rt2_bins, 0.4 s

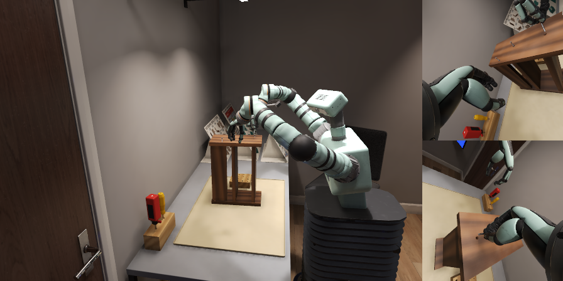R 461 -38 401, 1 0 -100, 71 70 0, 0, tips 13 34 104, 20 40 105, 6 43 105. L 527 159 408, 4 -4 -100, -76 64 -6, 30, tips 13 -18 104, 18 -60 106, 3 -61 105. Base. Camera 362 1444 821, 20 -93 -31, -98 -20 -4

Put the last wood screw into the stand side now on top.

0 131 124 122 128 128 128 255 128 128 128 128 128 128 128 128 128 128 128 128 128 128 128 161 128 128 128 128 128 128 128 128 128 128 128 128
